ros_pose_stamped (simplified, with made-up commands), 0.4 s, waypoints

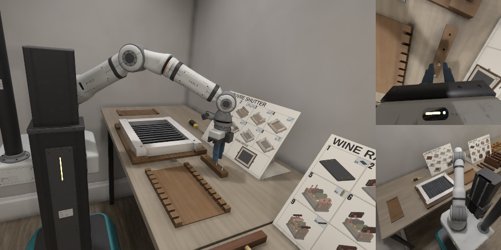R -356 -545 60, 1 0 -100, 42 -91 0, 22. Base. Camera -984 -59 445, 83 -45 -32, -45 -89 9
pose: {position: {x: -0.3561, y: -0.5453, z: 0.0595}, orientation: {x: -0.977, y: -0.213, z: -0.004, w: 0.000}}
gripper: {position: 0.0222}
base: {forward: 0.0000, left: 0.0000, turn_left: 0.000}

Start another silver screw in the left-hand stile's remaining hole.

pose: {position: {x: -0.3561, y: -0.5451, z: 0.0577}, orientation: {x: -0.977, y: -0.211, z: -0.004, w: 0.000}}
gripper: {position: 0.0172}
